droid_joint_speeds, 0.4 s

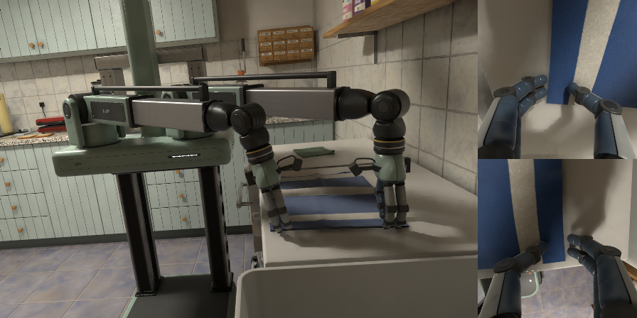R joints -53 87 264 5 -73 55, 484 433 870, 9 24 -97, 100 -5 8, 30, tips 0 -24 146, 12 23 147, -12 23 147. L joints 48 88 245 0 -87 -50, 498 662 868, 1 0 -100, -100 4 -1, 31, tips 0 25 145, 12 -23 146, -12 -23 147. Torso joints 630. Camera 1172 389 1194, -97 -6 -24, -4 100 -9

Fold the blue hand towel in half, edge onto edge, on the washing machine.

[-0.04, 0.00, -0.020, -0.01, 0.01, 0.04, 0.85, 0.000, 0.018, 0.000, 0.000, -0.021, -0.001, 0.000, -0.018, 0.000, 0.04, 0.00, -0.022, 0.00, 0.00, -0.04, 0.84, 0.000, -0.022, 0.001, 0.000, 0.020, 0.002, 0.000, 0.018, 0.000, 0.000]
